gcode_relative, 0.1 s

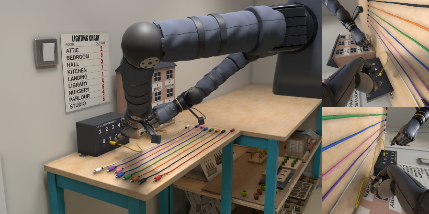R 647 -24 821, 79 2 -61, -3 100 0, 0, tips 15 36 124, 16 58 126, 7 44 66, -10 42 59, -22 40 53. L 587 224 855, 76 11 -64, -14 99 1, 7, tips 15 -31 124, 15 -62 126, 6 -44 74, -10 -40 66, -21 -39 59. Base. Camera -183 1057 1199, 57 -79 -21, -81 -58 -1

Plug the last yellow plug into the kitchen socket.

T1 G91 G1 X0.5 Y0.2 Z0.6
T2 G91 G1 X0.0 Y0.0 Z0.0 A0.0 B0.0 C0.0 S7.4
